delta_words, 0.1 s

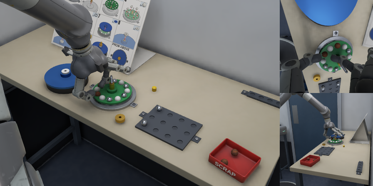R -143 662 864, 14 97 17, 63 -22 74, 24, tips 0 -25 158, 30 124 157, 0 22 160, -30 123 159. Camera 701, 0 61 79, 100 0 0

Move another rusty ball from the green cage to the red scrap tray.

R right 1 down 9 near 1 tipaway 0 close 1t500500500i500499501m500500500r500502498
